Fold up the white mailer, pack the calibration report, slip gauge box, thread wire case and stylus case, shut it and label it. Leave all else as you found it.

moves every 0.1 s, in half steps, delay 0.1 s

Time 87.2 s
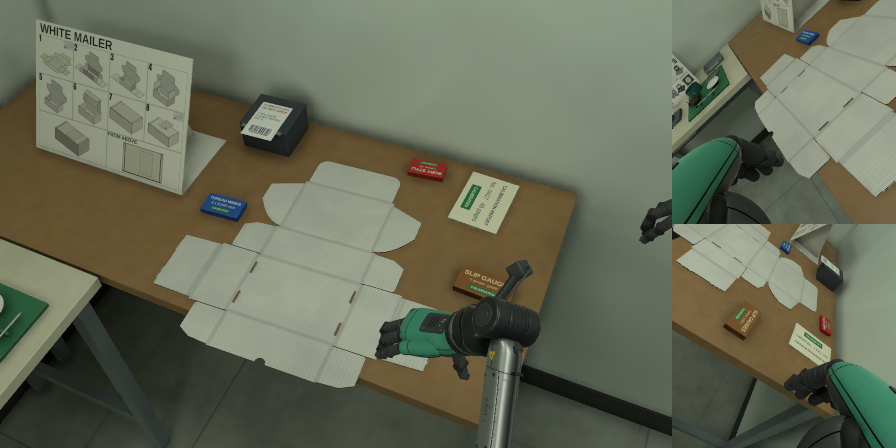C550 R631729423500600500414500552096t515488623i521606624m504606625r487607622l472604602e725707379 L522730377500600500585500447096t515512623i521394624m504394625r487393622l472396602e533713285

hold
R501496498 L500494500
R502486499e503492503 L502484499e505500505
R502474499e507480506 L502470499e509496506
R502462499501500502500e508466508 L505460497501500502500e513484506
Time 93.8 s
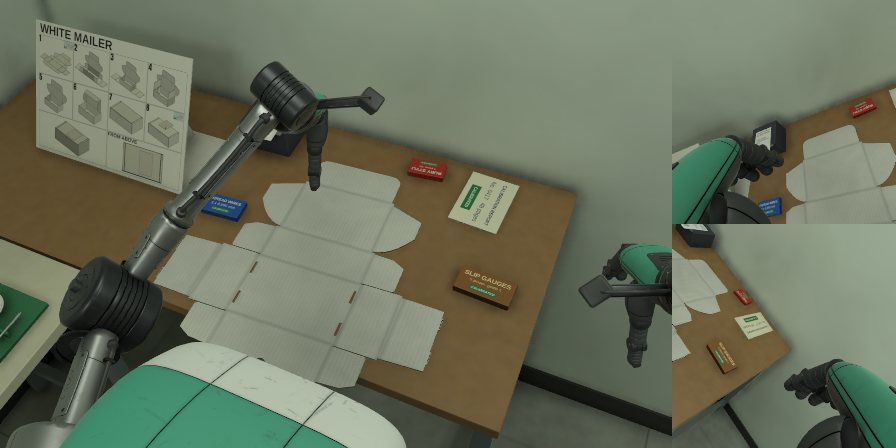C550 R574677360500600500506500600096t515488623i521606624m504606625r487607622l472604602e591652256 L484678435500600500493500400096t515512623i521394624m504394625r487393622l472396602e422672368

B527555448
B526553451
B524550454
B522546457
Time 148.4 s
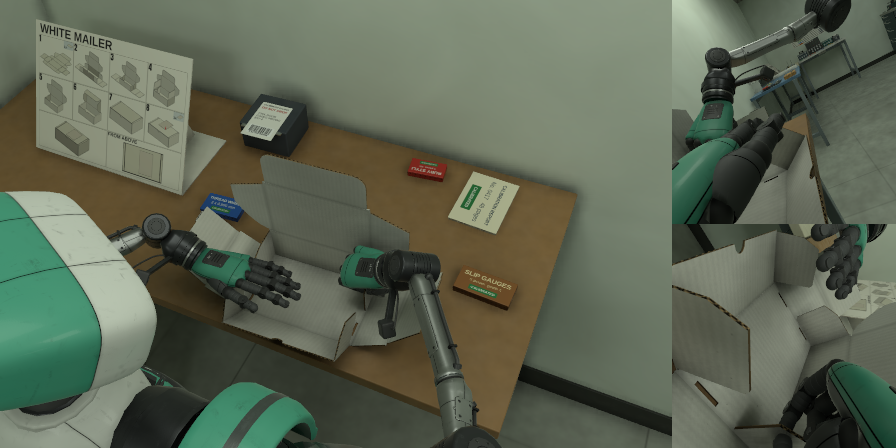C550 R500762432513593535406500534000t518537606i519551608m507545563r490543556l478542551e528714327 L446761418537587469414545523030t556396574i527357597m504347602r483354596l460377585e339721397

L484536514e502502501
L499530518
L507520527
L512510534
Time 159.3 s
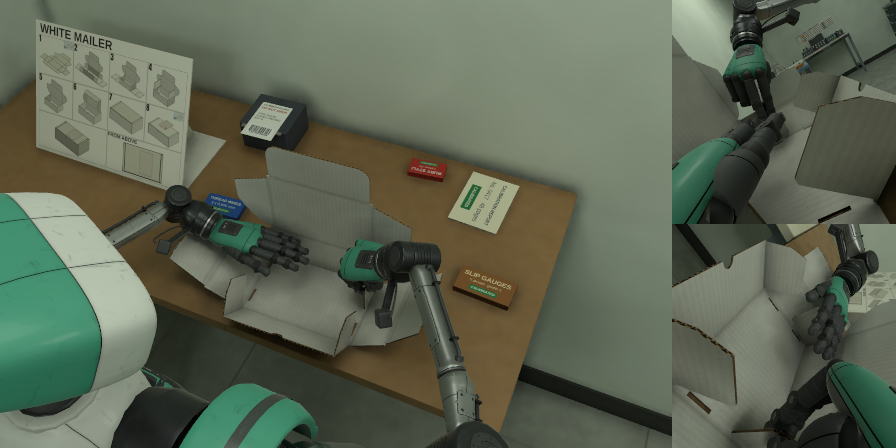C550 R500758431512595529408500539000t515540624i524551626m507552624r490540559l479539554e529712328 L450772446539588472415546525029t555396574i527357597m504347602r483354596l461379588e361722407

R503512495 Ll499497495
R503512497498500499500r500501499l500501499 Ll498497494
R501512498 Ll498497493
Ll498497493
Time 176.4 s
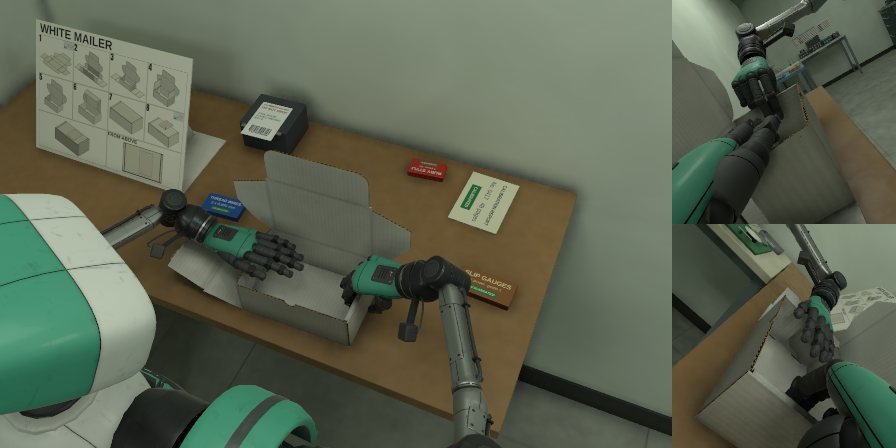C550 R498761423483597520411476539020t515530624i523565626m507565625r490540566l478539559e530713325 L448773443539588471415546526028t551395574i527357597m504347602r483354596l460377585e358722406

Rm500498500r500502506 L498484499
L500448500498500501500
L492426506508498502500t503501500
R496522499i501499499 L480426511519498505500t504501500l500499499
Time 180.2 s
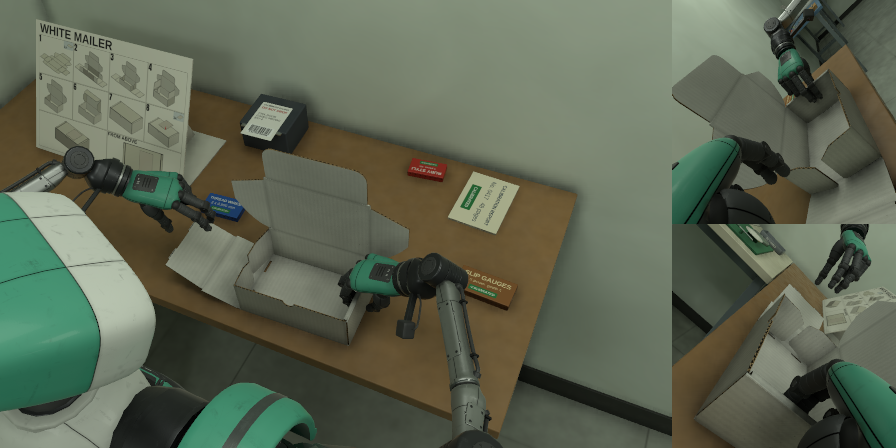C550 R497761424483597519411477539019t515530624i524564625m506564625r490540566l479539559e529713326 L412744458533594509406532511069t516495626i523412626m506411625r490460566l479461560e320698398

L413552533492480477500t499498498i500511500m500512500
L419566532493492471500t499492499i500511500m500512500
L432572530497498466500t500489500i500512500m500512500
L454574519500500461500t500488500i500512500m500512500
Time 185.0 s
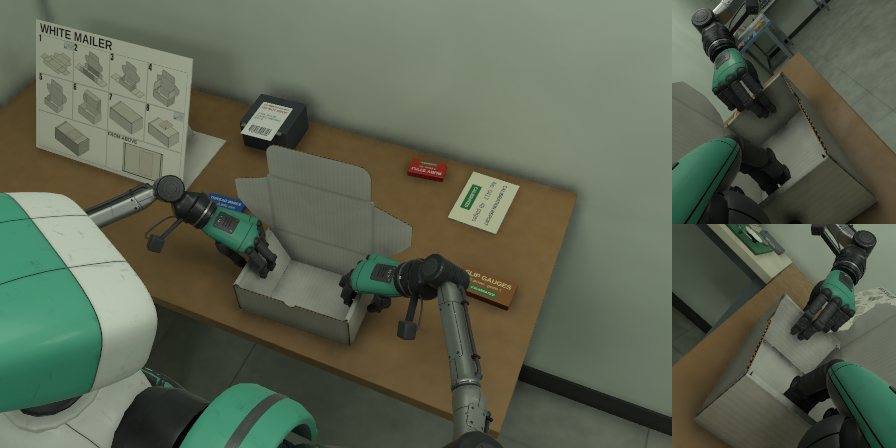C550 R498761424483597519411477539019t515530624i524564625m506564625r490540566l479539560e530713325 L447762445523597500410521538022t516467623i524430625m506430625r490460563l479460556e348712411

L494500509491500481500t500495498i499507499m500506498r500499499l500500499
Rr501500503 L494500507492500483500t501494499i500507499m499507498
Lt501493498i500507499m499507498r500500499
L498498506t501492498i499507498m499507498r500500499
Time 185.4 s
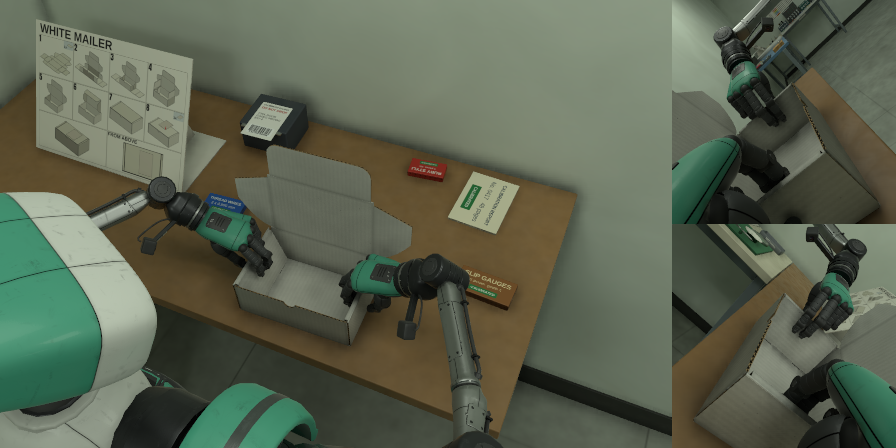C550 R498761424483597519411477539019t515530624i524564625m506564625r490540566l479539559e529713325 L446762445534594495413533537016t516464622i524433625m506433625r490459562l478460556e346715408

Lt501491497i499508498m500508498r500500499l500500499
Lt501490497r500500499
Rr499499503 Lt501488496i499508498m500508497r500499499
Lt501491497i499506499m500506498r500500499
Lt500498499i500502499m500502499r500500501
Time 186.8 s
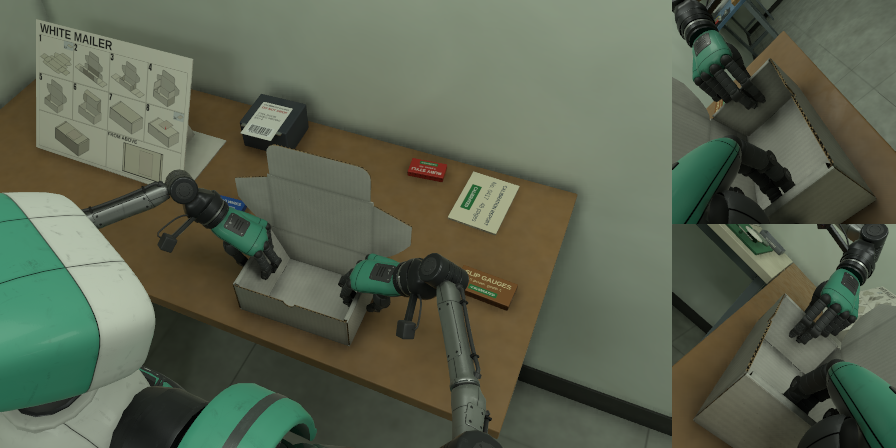C550 R498761424483597519411477539019t515530624i524564625m506564625r490540566l479539559e529713326 L448762445506600507408503538021t515470624i524434625m506434625r490459562l479460556e352710414

L499506502t506460479i498517494m499516492l501500497
L499504502t506461479i497517493m499517492r500500497l501499498
L499504502r500500497l500499498
Rr500500502 Li498518494l500500498
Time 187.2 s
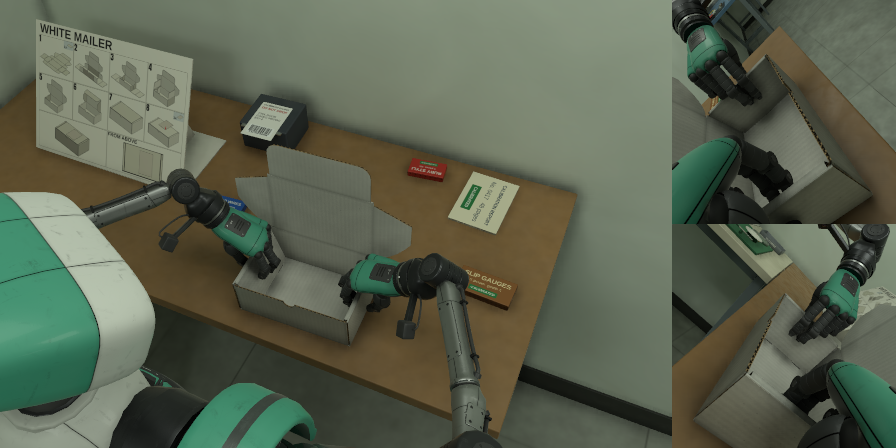C550 R498761424483597519411477539019t515530624i524564625m506564625r490540566l479539559e529713326 L447763445505600508408502538014t515466623i523437624m506437624r490459561l479460555e352710414

L501504502499500498500r500499497l500500498
L499502502499500496500
Rr500500502 L499502502497500495500
L499502502497500495500t506463480i497518493r499499498l500499499
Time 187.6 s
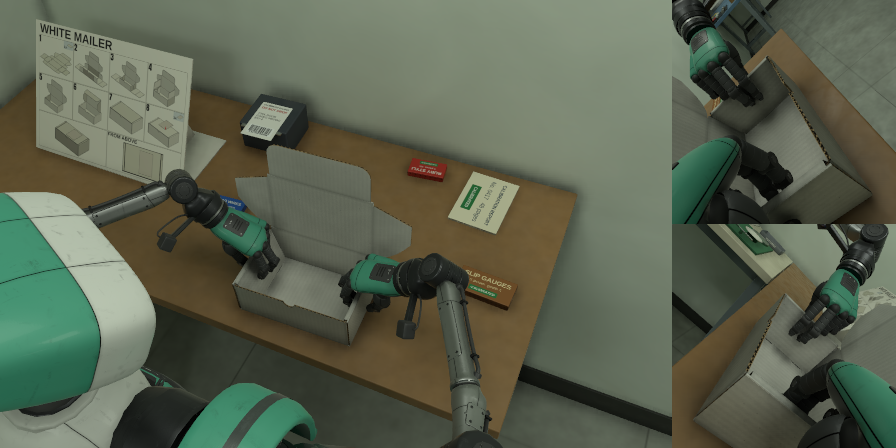C550 R498761424483597519411477539019t515530624i524564625m506564625r490540566l479539559e529713326 L447763445507599507408504538013t515465623i524437625m505437624r491459558l479460553e351710414

L499500502494500490500
L497500503493502486500
Rr500500503 L497498503494500484500
L497496503494500484500
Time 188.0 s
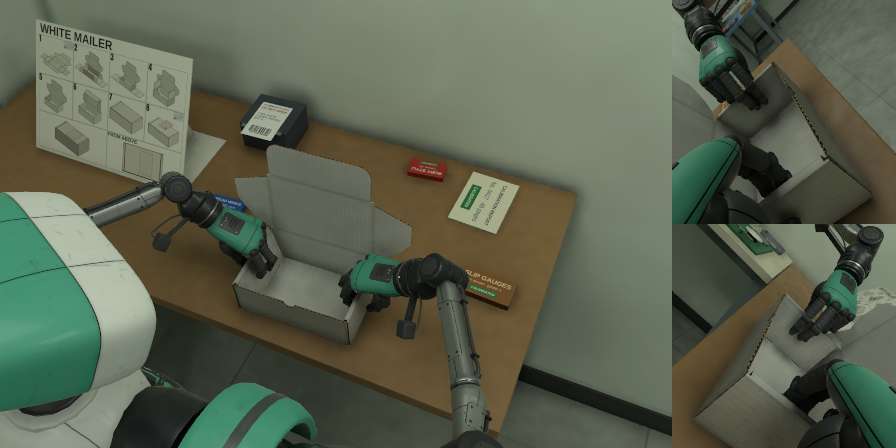C550 R498761424483597519411477539019t515530624i524564625m506564625r490540565l479539559e529713326 L446763445514599504408511539010t515463622i524438625m505438624r490458556l478459552e349711412

L499496502492500483500t505467482r500499499l500499499
Rr500501503 L499496504492500483500t505465481i497515494m500515494
L499498504493500481500e492506492
L498500506491500479500
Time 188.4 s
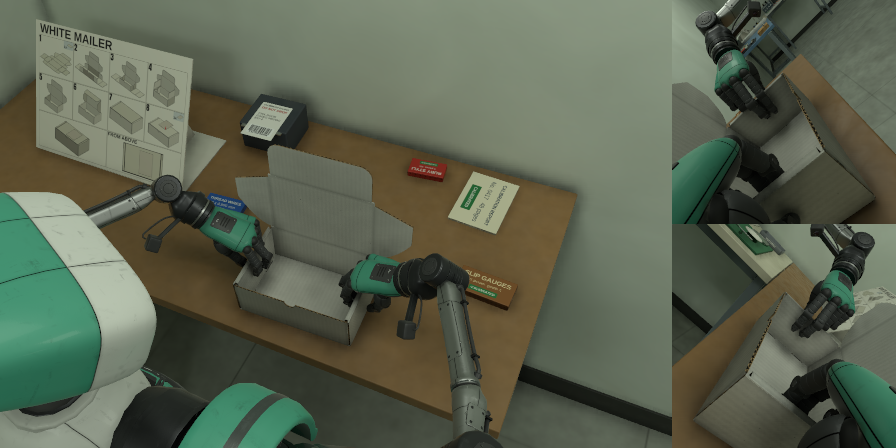C550 R498761424483597519411477539019t515530624i524564625m506564625r490540565l479539559e529713325 L446762445525597499410523538004t515460622i523442624m505441623r490457556l478458551e347713410

Rr500500504 L499500504489498478500i497517493m500517491
L501500504489498478500
Lt505468481i498519491m500518489
L503500503
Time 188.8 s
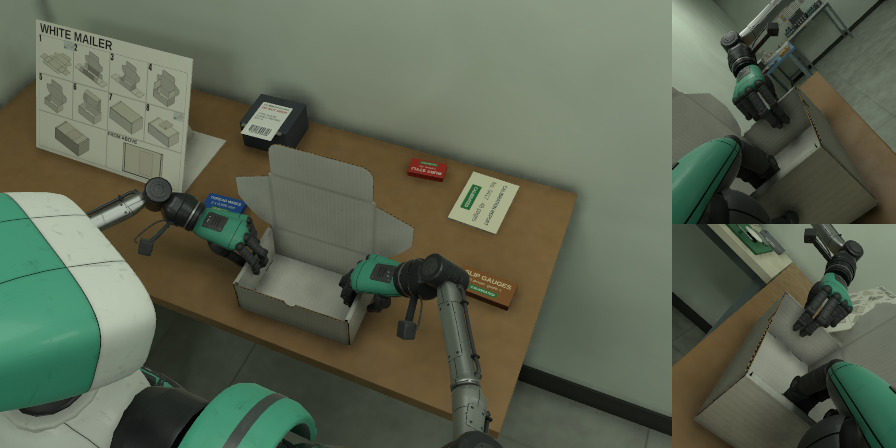C550 R498761424483597519411477539019t515530624i524564625m506564625r490540565l479539559e529713325 L445762445540592493415539535004t515458622i522440625m505440625r490457556l478458551e346716407

L504500501499500498500
hold
Rr499500504 L502498501
L504500501501500502500
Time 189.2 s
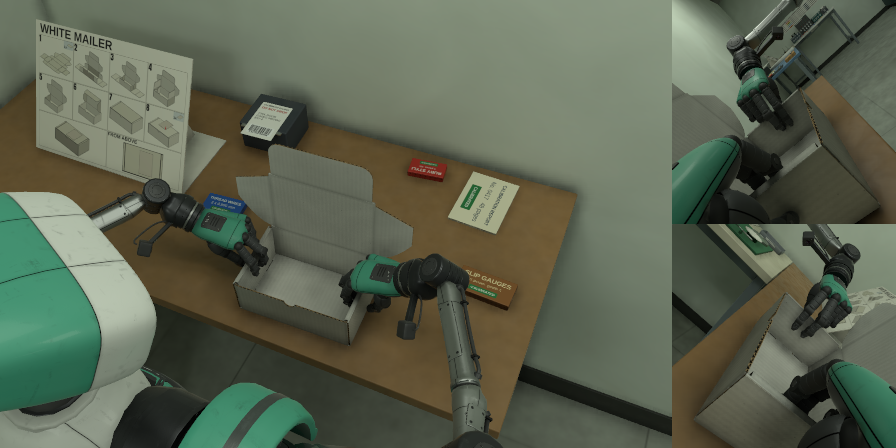C550 R498761424483597519411477539019t515530624i524564625m506564625r490540565l479539559e529713325 L445762446540591493415540535003t515459622i526441624m503440625r490457556l478458551e346716407

L506504500505502512500
L509510498509502521500
L509514498508500523500
Rr500501504 L507516498507500519500
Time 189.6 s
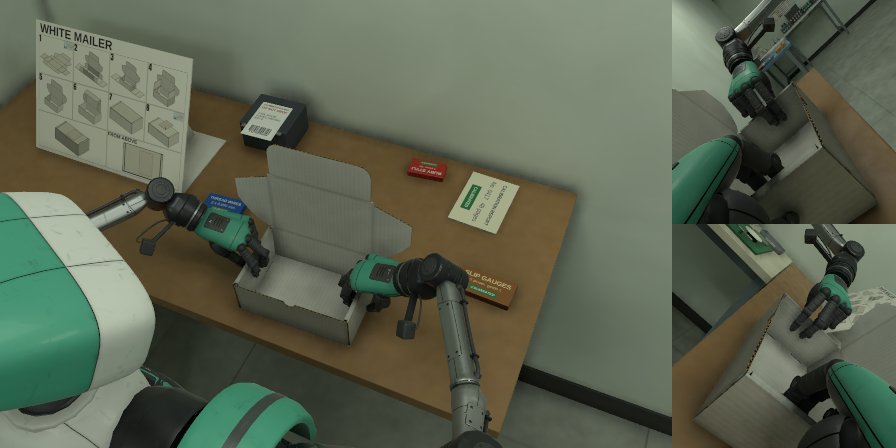C550 R498761424483597519411477539019t515530624i524564625m506564625r490540566l479539559e529713326 L446763446533594496413532537003t515459622i526442624m503441624r490457555l478458550e346714409

L506522500503500511500
L504526499
L504528499t505467480i494516493m502517491
Rr500500503 Lt503475488i495511496m502513494
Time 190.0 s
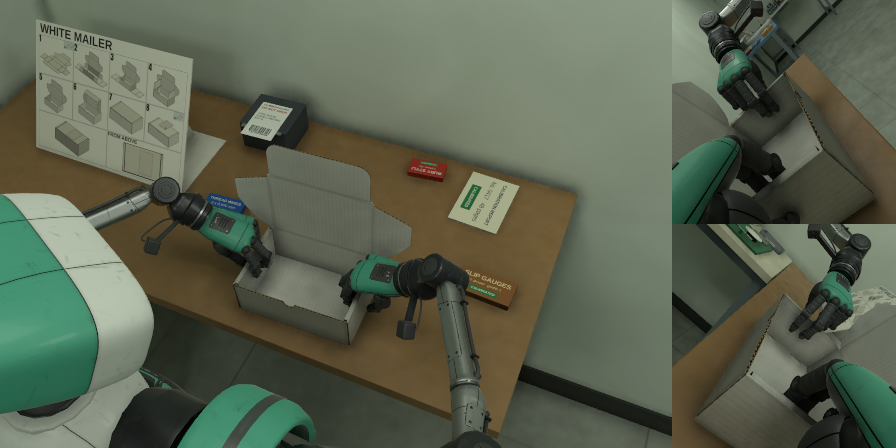C550 R498761424483597519411477539019t515530624i524564625m506564625r490540566l479539559e529713326 L446763446526597500410524537003t516459622i526442624m504441624r490457554l478458550e347713410

L504528499t501493498i499504499m499504499r500500501
Lt500501500i502500500m496500500r500500499
Lt500502500i501499500m497499500
Lt500501500i502499500m499498500
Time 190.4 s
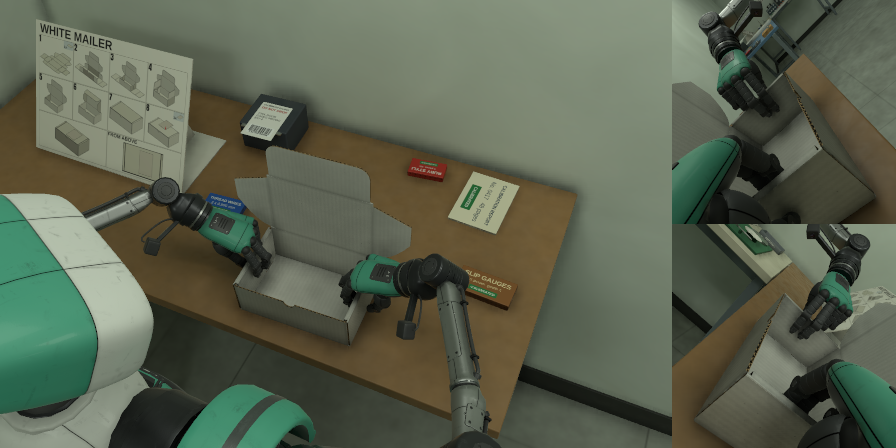C550 R498761424483597519411477539019t515530624i524564625m506564625r490540566l479539559e529713326 L446763446526596501411524538006t516461622i525441625m505440625r490457554l478458550e347713410

Lt500501500i501498500m499497500r500500501
hold
Rr500499502 Lt500500499m499500499
Lm500502500
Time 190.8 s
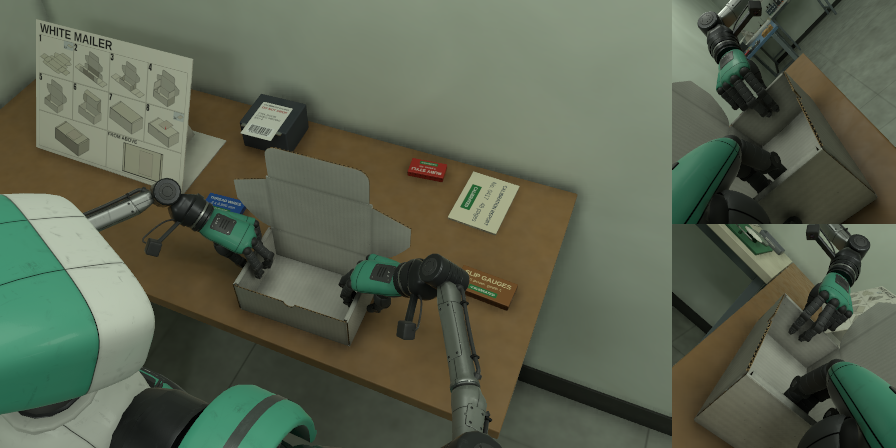C550 R498761423483597519411477539019t515530624i524564625m506564625r490540566l479539559e529713326 L446763446526596501411524538011t516464623i527439624m503437625r490458553l478458550e347713410

L500520500m500502500
L500516500
Lr499499502
hold
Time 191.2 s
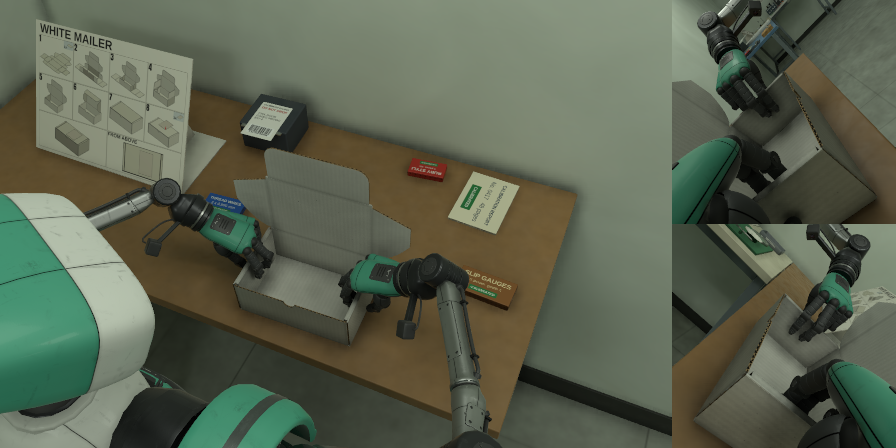C550 R498761424483597519411477539019t515530624i524564625m506564625r490540566l479539559e529713326 L446763446526597501411524538011t516464622i526438625m503439624r490458553l478458550e347713410

hold
Lr500499502
Rr499500502
R499514498494498498500t500498500i500501500m500501500 L502508499498502506500t500501500m500499499
R499486498490498491500 L505478497502502515500m500499500
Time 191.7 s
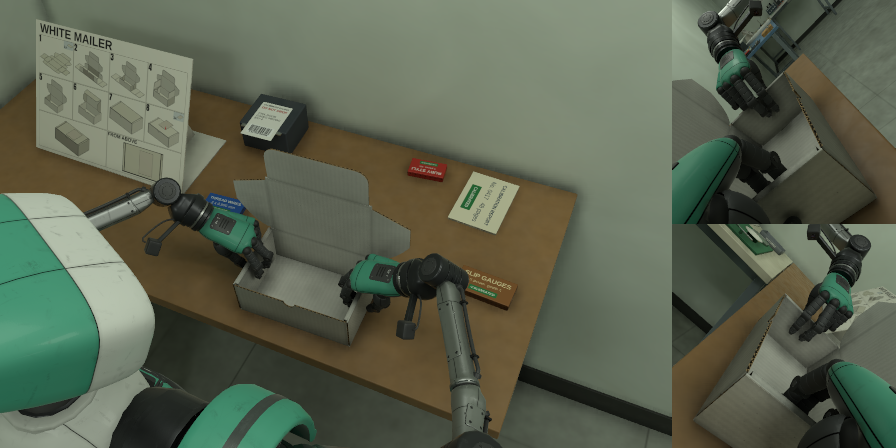C550 R498761424483597519411477539019t515530624i524564625m506564625r490540566l479539559e529713326 L446763446526597501410524538011t516464622i526438625m503439624r490457554l478458551e347713410

R496452499488498484500 L505442495505502522500m500499500
R497416503492498483500e523456516 L502406499506500518500r500500499
R502400499493500488500r501501499 L490396499505500514500
R522404489494508492500 L462404504501502511500t500502501i500499500r500501500l500501501e479452517
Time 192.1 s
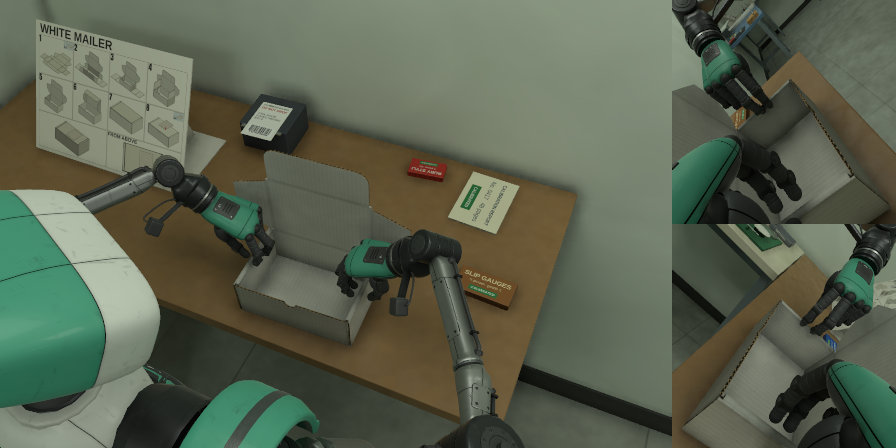C550 R498749423493599513408489539022t515528624i524565625m506565625r489540568l479539560e532708328 L447750446514599504409512539012t516465622i526438625m503438624r490457555l478458551e347708414

R541414484495516497500 L437420512499504510500t500504502i499498501m502498501r500504503l501502504
R557420482494520498500r500500499 L421428516498506508500t500505502i498497501r500501505l500501503
R563422480496520501500 L417430517496506507500m502498500r500502505l501502505
R566424478496520501500 L416430519496506507500t500502501m501499500r500500506l500501503
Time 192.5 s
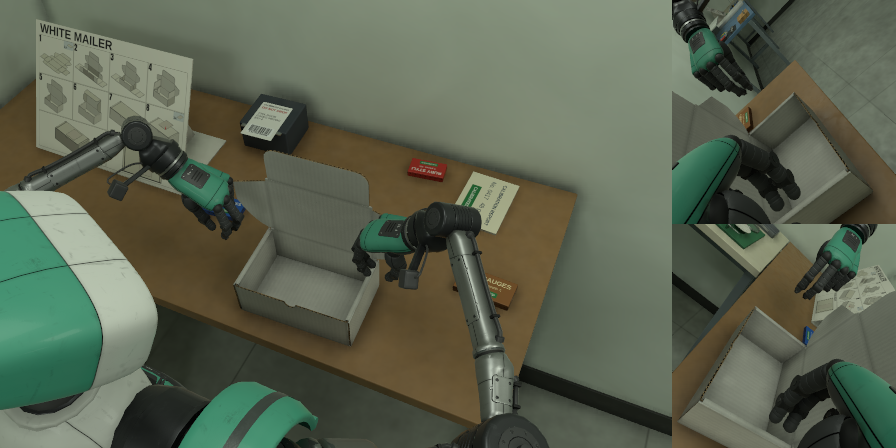C550 R507731420497600509413493549022t515528624i524565625m506565625r490540566l479539559e537700325 L433732448508600504409506541019t515470624i525436625m505436625r490459559l478459554e340698416

R566426478494522500500 L417430517496506507500i499499500m501499500l500500503
R567428483494522498500 L416430519497506505500t500501500r500499503l500500502
R567436489494522498500 L414430519497506505500r500500502
R568452502494522500500 L414430519496506507500r500500502l501500501
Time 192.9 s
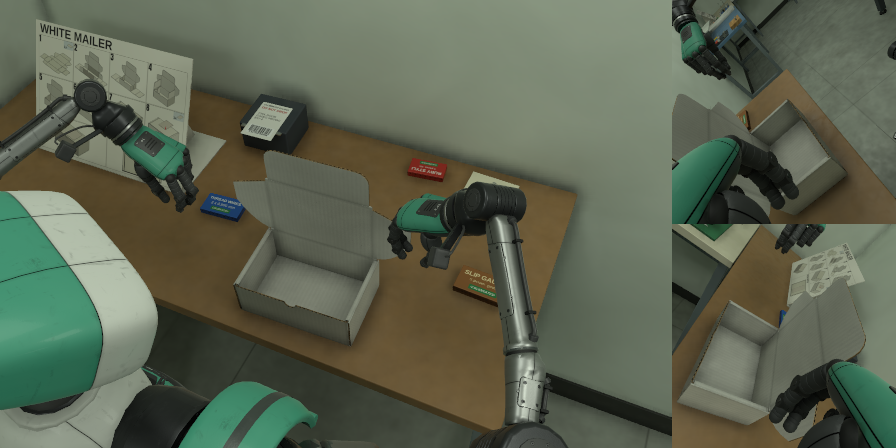C550 R522715416499600506422495563022t515528624i524565625m506565625r490540566l479539559e541693320 L415717452504600502411503545021t515471624i524435625m506435625r490459564l478460558e333691414

R571468515494522500500 L423436517498504508500l501500501
R576488533496524499500 L453462512
R579504546497524497500 L484488504498502501500l500500501
R580516557494524498500 L499500502
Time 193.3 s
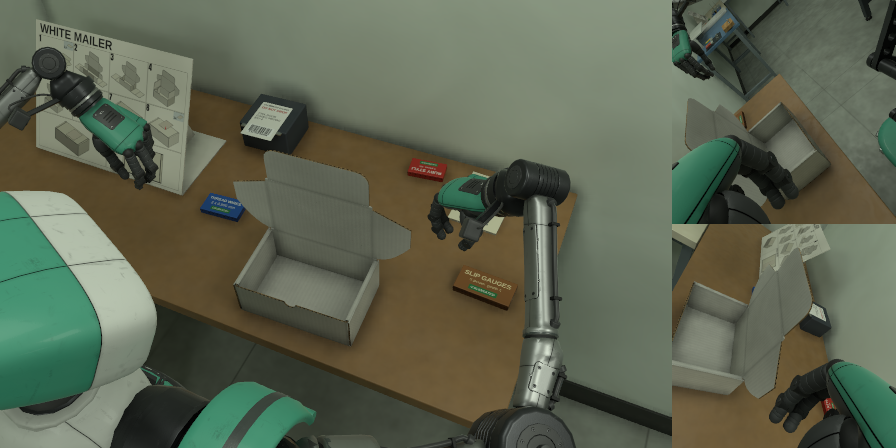C550 R537710420499600503434497575022t515528624i524565625m506565625r490540566l479539559e542689324 L402706454500600501412500547022t515472624i524435625m506435625r490459566l479461559e329685413

R572520556494522498500
R543514534
hold
hold
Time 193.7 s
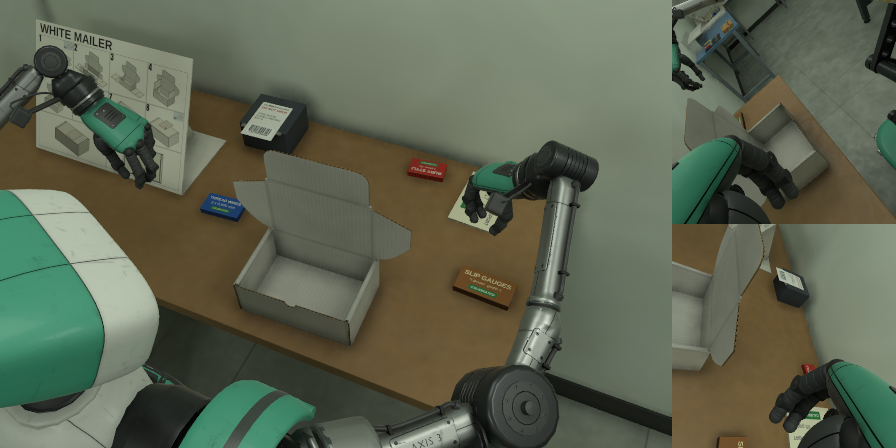C550 R549713429499600499444500583022t515528624i524565625m506565625r490540566l479539559e539686335 L402707455500600500412500547022t515471624i524435625m506435625r490459566l479460559e329685413

R499500498
hold
hold
hold
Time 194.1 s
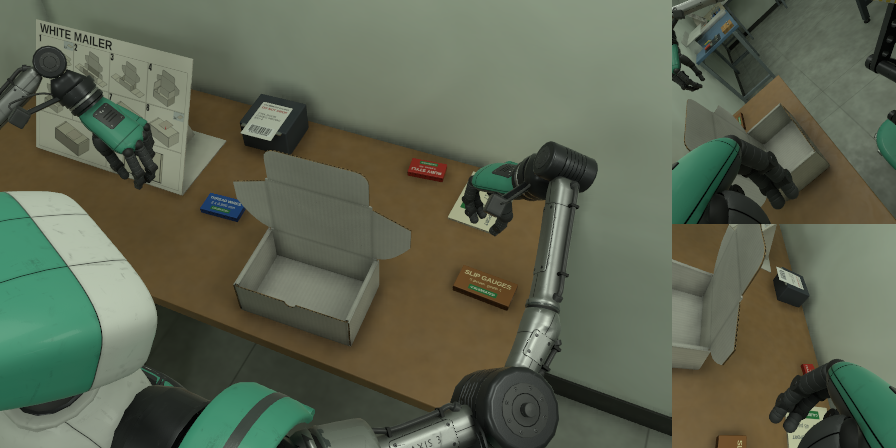C550 R549712429500600500444500583022t515528624i524565625m506565625r490540566l479539559e539686335 L402706455500600500412500547022t515472624i524435625m506435625r490459566l479460559e329685413

L498500499
hold
hold
hold
